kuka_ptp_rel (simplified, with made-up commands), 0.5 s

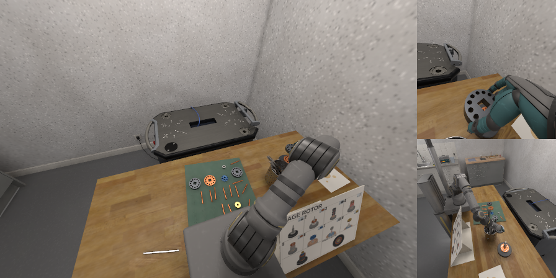R joints 63 43 -9 82 68 41 -53, 370 -473 219, 39 28 -88, 59 -81 0, 43, tips 11 2 105, 12 77 106, 5 38 53. Torso joints 593. Base. Camera 17 133 817, 67 -21 -71, -30 -95 0

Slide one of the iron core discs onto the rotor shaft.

PTP_REL {A1 2.31, A2 18.63, A3 -4.70, A4 -26.40, A5 -3.12, A6 0.86, A7 15.18}
GRIP(27.9)
